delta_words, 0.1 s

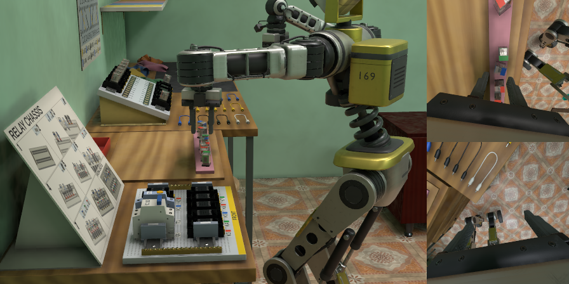R 217 311 2017, 0 100 0, 56 0 83, 110. L -37 432 1614, 0 100 -1, 99 0 -15, 40. Base. Camera 515, 0 28 96, 100 1 0

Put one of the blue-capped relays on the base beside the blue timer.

R right 0 L right 1 down 4 away 8 cw 1 B500500500
